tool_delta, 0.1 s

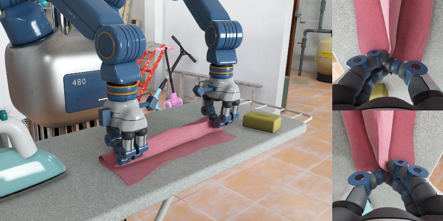R -82 288 618, 0 100 0, 68 0 -74, 0, tips 0 -8 111, 17 7 113, -14 9 114. L 139 288 827, 0 100 0, -67 -1 74, 0, tips 0 8 110, 16 -7 113, -15 -8 113. Camera 1204, 0 30 95, 100 -1 0

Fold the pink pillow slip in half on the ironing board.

R499501504499500500500t500512491i498491494m499487491 L500499504501500500500t500489491i499510493m500511493
